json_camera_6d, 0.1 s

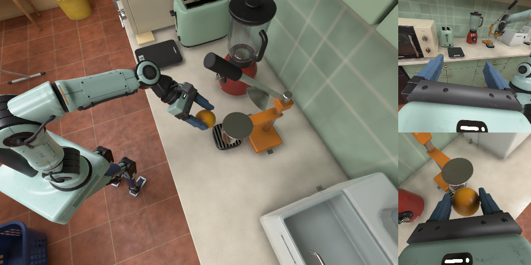R 22 -51 627, 74 46 49, -28 87 -40, 64. L -778 -384 698, 99 -4 14, 8 94 -33, 94. Camera 753, -3 -42 -91
{"right": {"position": [0.022, -0.051, 0.627], "rotation": [0.606, -0.157, -0.780, -0.282, 0.874, -0.396], "gripper": 0.064}, "left": {"position": [-0.778, -0.384, 0.698], "rotation": [0.121, -0.340, -0.933, 0.085, 0.940, -0.331], "gripper": 0.094}}

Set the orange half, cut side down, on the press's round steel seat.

{"right": {"position": [0.047, -0.066, 0.616], "rotation": [0.602, -0.161, -0.782, -0.280, 0.874, -0.396], "gripper": 0.055}, "left": {"position": [-0.778, -0.384, 0.698], "rotation": [0.121, -0.340, -0.933, 0.085, 0.940, -0.331], "gripper": 0.094}}
